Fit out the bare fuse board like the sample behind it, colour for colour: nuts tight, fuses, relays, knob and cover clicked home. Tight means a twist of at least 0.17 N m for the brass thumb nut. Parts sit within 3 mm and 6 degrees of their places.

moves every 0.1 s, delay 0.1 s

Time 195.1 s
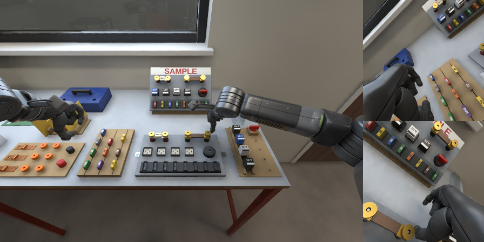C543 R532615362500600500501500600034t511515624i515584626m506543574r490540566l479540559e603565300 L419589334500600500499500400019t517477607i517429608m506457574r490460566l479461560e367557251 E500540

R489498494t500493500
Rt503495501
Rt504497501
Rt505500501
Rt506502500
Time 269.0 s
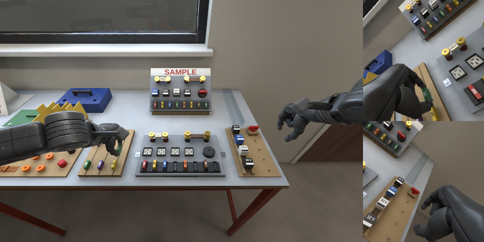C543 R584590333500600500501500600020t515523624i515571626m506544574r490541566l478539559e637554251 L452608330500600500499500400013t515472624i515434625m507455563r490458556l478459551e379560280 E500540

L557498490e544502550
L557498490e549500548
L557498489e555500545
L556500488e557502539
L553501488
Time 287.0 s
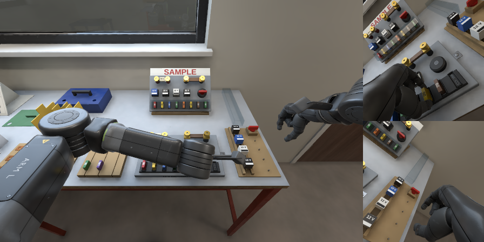C543 R583590333499600500501500600020t515523624i515571626m506544574r490541566l478539559e637554251 L513619322500600500499500400012t516471624i518433626m507455563r490457556l478458551e435569313 E500540

L492477499t499501500i497499500
L474474499500500500500t499502500i499499500
L455481498t500504500i500497500m500500501r500501501l500500501e457487492
L442492499t500507500i500495500m500501505r500502504e443491485
L439497501t500503500i500499500m499501506r500501503l501502505e439493479
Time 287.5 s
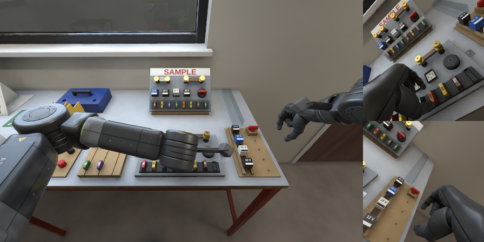C543 R583590333499600500501500600020t515523624i515571626m506544574r490541566l478539559e637554252 L499611322500600500499500400018t515476624i515430626m507455564r490458557l478458552e420564310 E500540

L438499502t500502500i500499500m499500506r500502506l500501503
L440498501m500500506r500500504l501503504
L439499500m500500505r500500504l501502503
L438501499m500501504r500500502e442495452
L437500499m500500502r500500502l500500502
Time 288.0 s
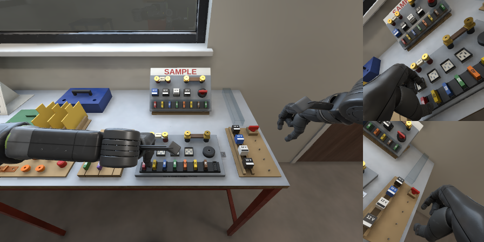C543 R584590333499600500501500600020t515523624i515571626m506544574r490541566l478539559e637554251 L470611323500600500499500400020t515478624i515428626m506456573r490459564l479462558e390562292 E500540

L438499498m500500501r500500502
L438498498r500500502
L437498499r500501501l500499501
L437497500
L438498500
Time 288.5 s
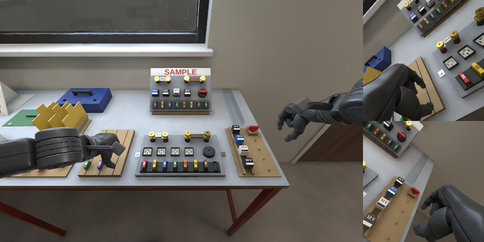C543 R584590333499600500501500600020t515523624i515571626m506544574r490541566l478539559e638554251 L441611323500600500499500400020t515478624i515428626m506456574r490460566l478461559e370560261 E500540

L440498500
L444499500
L458505501
L474512501500499501500
L489515501
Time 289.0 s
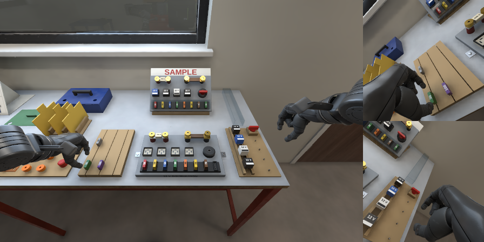C543 R584590333500600500501500600020t515523624i515571626m506544574r490541566l478539559e638554252 L418613323500600500500500400020t515478624i515428626m506456574r490460566l478461559e365558240 E500540

L496512501
L499507500500500500500
hold
hold
hold
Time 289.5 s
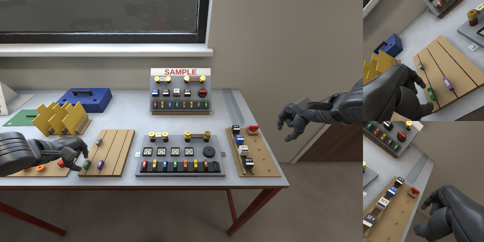C543 R584590333500600500501500600020t515523624i515571626m506544574r490541566l478539559e638554252 L417616323499600500500500400020t515478624i515428626m506456574r490460566l478461559e365558239 E500540

hold
L501500501
L502500502
hold
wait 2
L502504501
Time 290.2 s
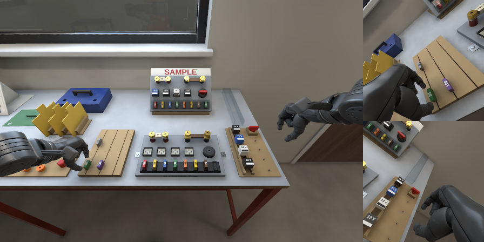C543 R584590333500600500501500600020t515523624i515571626m506544574r490541566l478539559e638554252 L417616323499600500500500400020t515478624i515428626m506456574r490460566l478461559e365558240 E500540

L503508501
L503511501
L502510501
L501507501
L500502501
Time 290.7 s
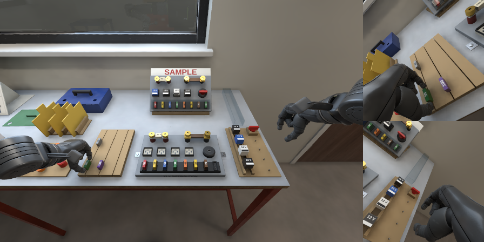C543 R584590333500600500501500600020t515523624i515571626m506544574r490541566l478539559e638554252 L418620324499600500500500400020t515478624i515428626m506456574r490460566l478461559e365559242 E500540

hold
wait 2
Lt500495500i500506500
hold
Lt500495500i500506500
Lt500499500i500502500
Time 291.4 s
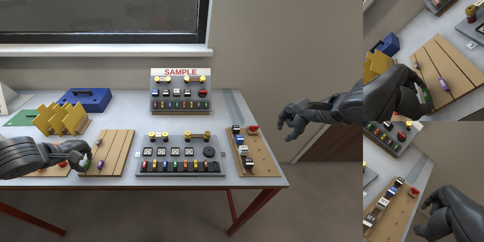C543 R584590333500600500501500600020t515523624i515571626m506544574r490541566l478539559e638554252 L418620324499600500500500400015t515474625i515433626m506456574r490460566l478461559e365559242 E500540

Lt501493498i501509497m500500499r500500499l500500499
L500500500t501485496i502516495m500500497r500500497l501500497
Lt502480494i503520493
Lm500500497r500500497l501499497
Lt502480494m500500497r500500497l501499498
Lm500500497l500500498
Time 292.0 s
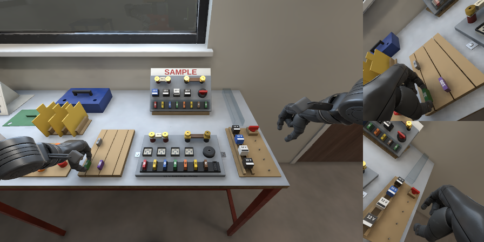C543 R584590333500600500501500600020t515523624i515571626m506544574r490541566l478539559e638554252 L418620324499600500500500400013t515473624i516435625m507456570r490460562l479460556e365559242 E500540

L500496500m500500497r500500497l500500498
L500488501
L504476501m500500497r500499497l500499498
L511464500
L527467499m500500497l500499498
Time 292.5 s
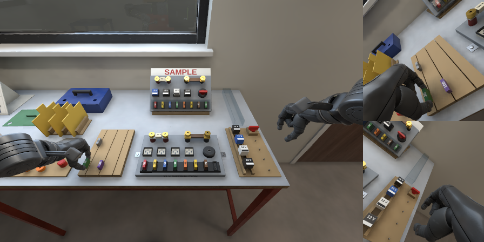C543 R584590333500600500501500600020t515523624i515571626m506544574r490541566l478539559e638554252 L419615324500600500500500400013t515473624i516435625m507456566r491459558l479460553e365558242 E500540

L546481500r499499498e507499541
L560495501e514501559
L563500501m500499499r499499499l500499499e519501565
L563501500e529503569
L565500500m500499499r500498499e538503572
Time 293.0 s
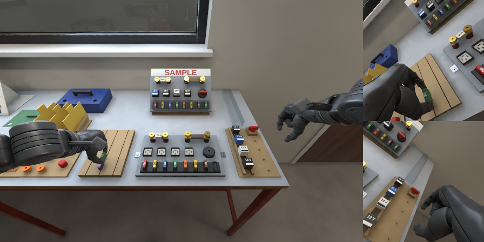C543 R584591333500600500501500600020t515523624i515571626m506544574r490541566l478539559e638554252 L442608324499600500500500400013t515473624i516435625m507456563r490458556l478458551e372559267 E500540

L566498500e546503571
L564498500e552503565
L563498500e555503558
L563498499e560502552
L564500499e564503546
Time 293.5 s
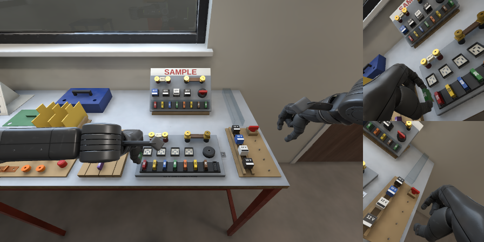C543 R584590333500600500501500600020t515523624i515571626m506544574r490541566l478539559e637554251 L473608324499600500500500400013t515473624i516435625m507455563r490457556l478458551e397560298 E500540

L563502500e565504538
L562502500e566504531
L562500498e567502524
L562498497e567501518
L562497497e566500512
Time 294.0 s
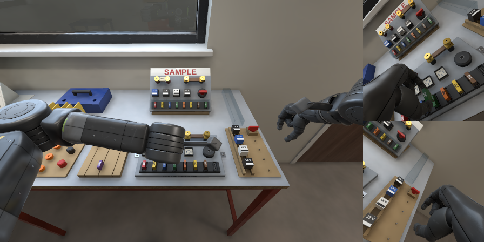C543 R584591333500600500501500600020t515523624i515571626m506544574r490541566l478539559e637554251 L504609323499600500500500400013t515473624i516435625m507455563r490457556l478458551e429561312 E500540

L560498498e562500507
L557499499e557500503
L547504500e546502500
L529513500
L513517500
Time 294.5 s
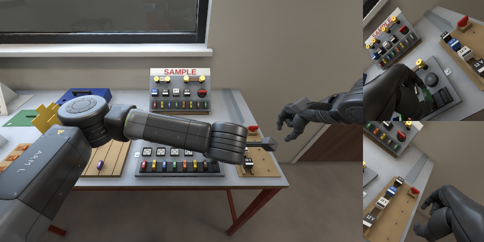C543 R583590333499600500501500600020t515523624i515571626m506544574r490541566l478539559e636554251 L530609323499600500500500400013t515473624i516435625m507455563r490457556l478458551e453562314 E500540

L502515500
L499509500
hold
hold
hold
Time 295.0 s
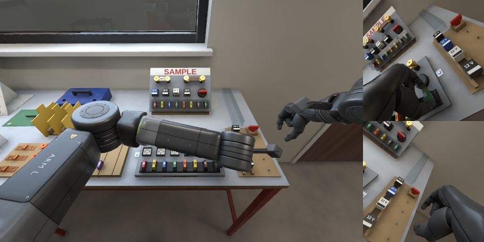C543 R583590333500600500501500600020t515523624i515571626m506544574r490541566l478539559e637554251 L533615323499600500500500400013t515473624i516435625m507455563r490457556l478458551e455564313 E500540

hold
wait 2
L498498499
L498498498
hold
L498499499
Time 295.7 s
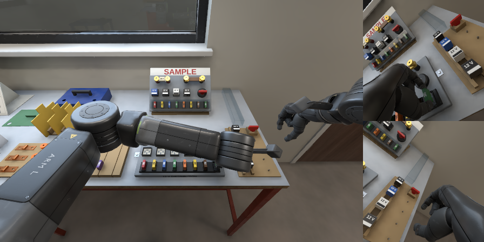C543 R583590333499600500501500600020t515523624i515571626m506544574r490541566l478539559e637554251 L532614323499600500500500400013t515473624i516435625m507455563r490457556l478458551e454564313 E500540

hold
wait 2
L498500499
L497500499
L497502499500499500500
L498502499
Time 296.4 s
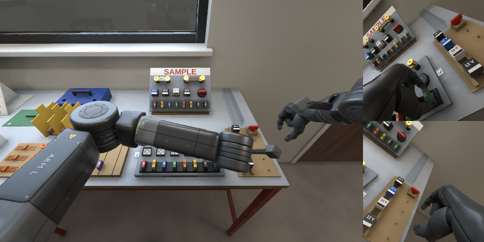C543 R583590333499600500501500600020t515523624i515571626m506544574r490541566l478539559e637554251 L531615323499600500500500400013t515473624i516435625m507455563r490457556l478458551e454565313 E500540

L499503498
L499503499
L499504499
L498505499
L499499500
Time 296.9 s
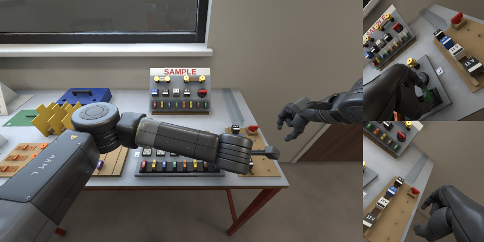C543 R583590333500600500501500600020t515523624i515571626m506544574r490541566l478539559e637554252 L532616323500600500501500400013t515473624i516435625m507455563r490457556l478458551e454565314 E500540

hold
hold
L499500499
hold
hold
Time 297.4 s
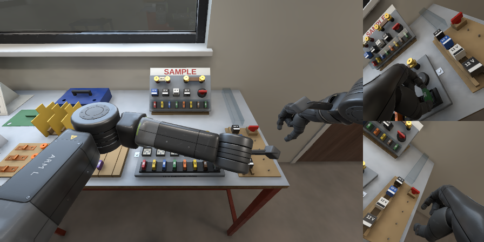C543 R583590333499600500501500600020t515523624i515571626m506544574r490541566l478539559e637554251 L531616323499600500501500400013t515473624i516435625m507455563r490457556l478458551e454565313 E500540

hold
L498498500
L498496499
L499496499
L500497498500501499500
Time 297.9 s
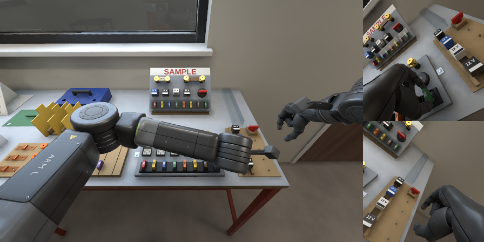C543 R583590333499600500501500600020t515523624i515571626m506544574r490541566l478539559e637554251 L531615323499600500501500400013t515473624i516435625m507455563r490457556l478458551e454565313 E500540

L501499497
L500500497
L499502498
L499504499
L499504500
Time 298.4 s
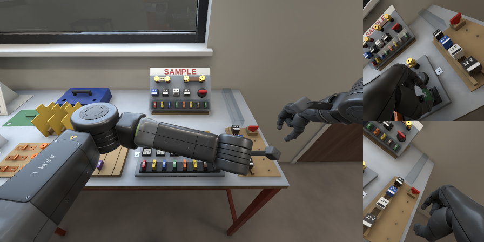C543 R583590333499600500501500600020t515523624i515571626m506544574r490541566l478539559e637554252 L532616322500600500500500400013t515473624i516435625m507455563r490457556l478458551e453566313 E500540

L499504499
L498505500
L499499500
hold
hold
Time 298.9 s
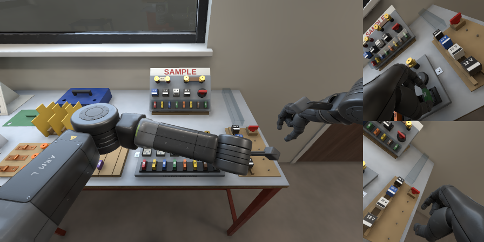C543 R583590333499600500501500600020t515523624i515571626m506544574r490541566l478539559e637554252 L532616322500600500500500400013t515473624i516435625m507455563r490457556l478458551e454566313 E500540

hold
hold
hold
L498498498
hold
L499497499
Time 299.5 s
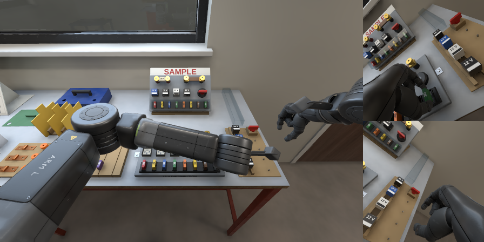C543 R583590333499600500501500600020t515523624i515571626m506544574r490541566l478539559e637554251 L532616322500600500500500400013t515473624i516435625m507455563r490457556l478458551e453566313 E500540

L499498500500499501500
hold
L499500500
L499501500
L499503499
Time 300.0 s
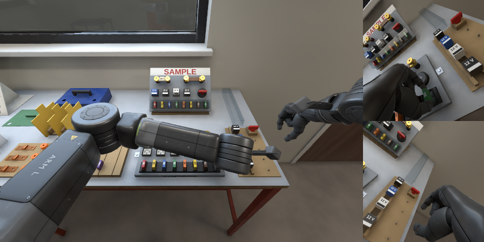C543 R583590333499600500501500600020t515523624i515571626m506544574r490541566l478539559e637554251 L531616322499600500501500400013t515473624i516435625m507455563r490457556l478458551e454566313 E500540

L499504499
L498504499
L498504499
L498504499
L499504499
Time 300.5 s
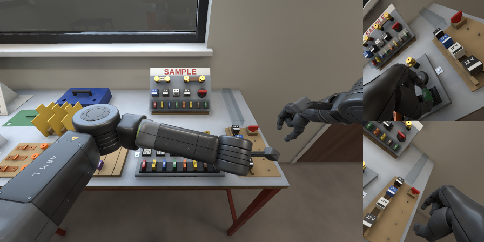C543 R583590333499600500501500600020t515523624i515571626m506544574r490541566l478539559e637554252 L531617323499600500501500400013t515473624i516435625m507455563r490457556l478458551e454567313 E500540

hold
hold
hold
L499503499t503472490i504526490r500500501
L498505499t504465486i506533486
L498507499t504465485i506533485
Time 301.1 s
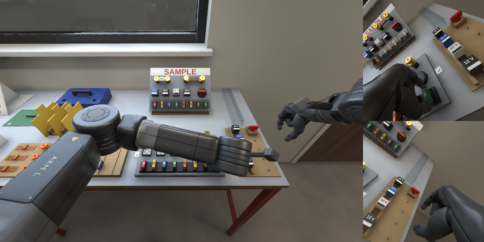C543 R583590333499600500501500600020t515523624i515571626m506544574r490541566l478539559e637554252 L532618323499600500501500400013t515473624i515435625m507455563r490457556l478458551e454567313 E500540

L498509499
L499510499r500500499
L499512499
L499511500499500500500
L498512500
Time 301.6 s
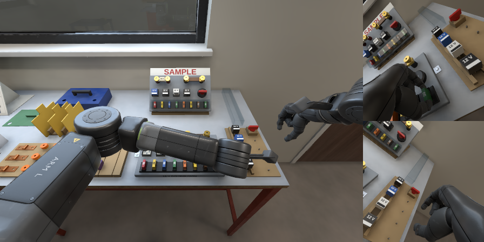C543 R583590333500600500501500600020t515523624i515571626m506544574r490541566l478539559e637554252 L532620323500600501501501400012t515472624i515434625m507455563r490457556l478458551e454568313 E500540

L498514500i507534484
L498516499
L499500501500500500500
L499499500499500501500
L499500500
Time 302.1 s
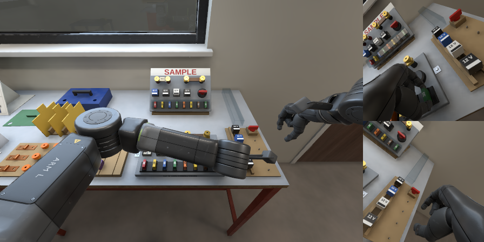C543 R583590333499600500501500600020t515523624i515571626m506544574r490541566l478539559e637554252 L532619323500600501501501400013t515473624i515435625m507455563r490457556l478458551e454569313 E500540

L498501499499500500500
hold
hold
R492502511 L498500499t503471490i505527489
R485505523 L498498499t501489497i502511497
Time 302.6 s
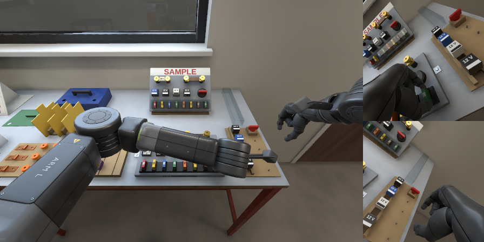C543 R583590333499600500501500600020t515523624i515571626m506544574r490541566l478539559e636554253 L532620323500600500501500400013t515473624i515435624m507455563r490457556l478458551e454569313 E500540

R475509538 L498489498t500501500i500499500
R469510546 L496478498t500501500
R464511549 L487464500500500500500t500502500i500499500e491478503
R464513548 L474460501t500503500i500499500m500500501r500500501e478464504
R469516542 L458469504t500505500i500495500m500501505r500501502l500501501e459467503
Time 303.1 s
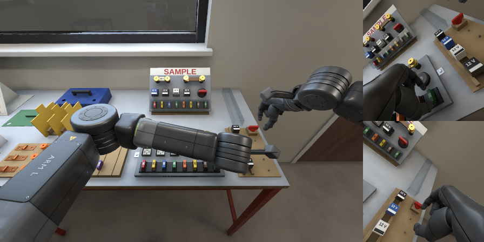C543 R570595352499600499501501600020t515523624i515571626m506544574r490541566l478539559e626554276 L529611322500600500501500400015t515474624i515433625m507455563r490457556l478458551e449561314 E500540

R476520535 L447482506t500503500i500497500m500502507r500502506l501502505e448481499
R485523523 L440490506m500502508r500501504l500502504e440493494
R491526511 L439490505m500500506r500501506l501502506e439495489
R497528503 L440490505t500499501m500499504r500501505e438495485
R499527500e499510501 L441490505i500500501m500500502l501500504e438495480
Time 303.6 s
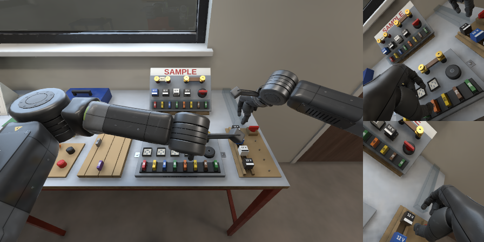C543 R562607365500600499501501600020t515523624i515571626m506544574r490541566l478539559e619559285 L504603325500600500501500400020t515478624i515430625m507457572r490459563l479461557e422555310 E500540

R500522500e499507501 L441490506t500499500m499500502l500500502
R499514500 L441489507r500500501
R499507499 L441491506500501500500
L440492504
L439492503
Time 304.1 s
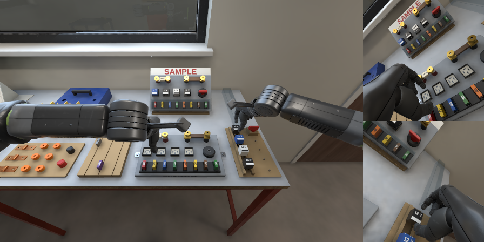C543 R562615366499600500501500600020t515523624i515571626m506544574r490541566l478539559e619561286 L476598329500600500500500400019t515477624i515429626m506457574r490460566l478461559e393554295 E500540

L439490503e453498450
L439490504e457498447
L441490504e462498446
L441491504
L442491505
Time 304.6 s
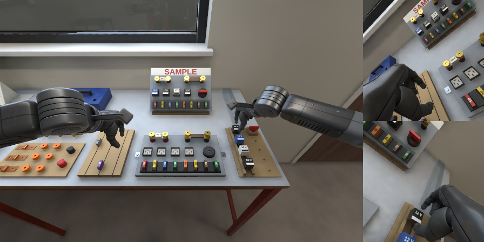C543 R563615366500600500501500600020t515523624i515571626m506544574r490541566l478539559e620561286 L447594331500600500500500400019t515477624i515429626m506457574r490460566l479461559e374554270 E500540

L443492504
L445492503
L455492502
L466493502
L482496502
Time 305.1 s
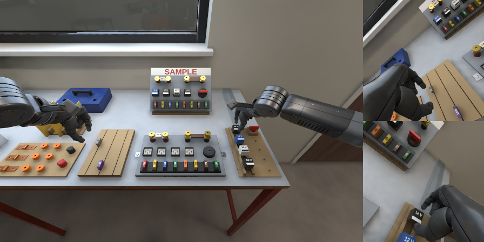C543 R563614366500600500501500600020t515523624i515571626m506544574r490541566l478539559e620561286 L422591333500600500500500400019t515477624i515429626m506457574r490460566l479461559e367555251 E500540

L493497501
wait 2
L501499499
R500499499
hold
L503500499
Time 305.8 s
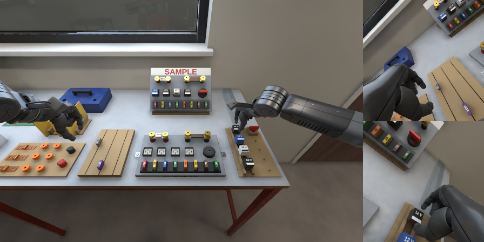C543 R563615366500600500501500600020t515523624i515571626m506544574r490541566l478539559e620561286 L418590334500600500500500400019t515477624i515429626m506457574r490460566l479461559e367555250 E500540

hold
hold
hold
R499504499
R498508498
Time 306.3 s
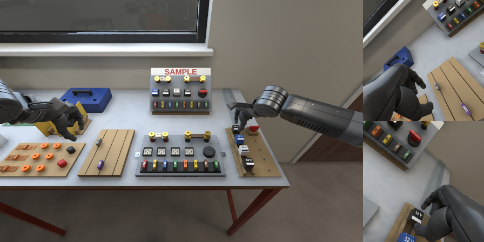C543 R562615366500600500501500600020t515523624i515571626m506544574r490541566l478539559e620561286 L419591334500600500500500400019t515477624i515429626m506457574r490460566l479461559e367555251 E500540

R498511498
R499509499
R500506499
hold
R501500499
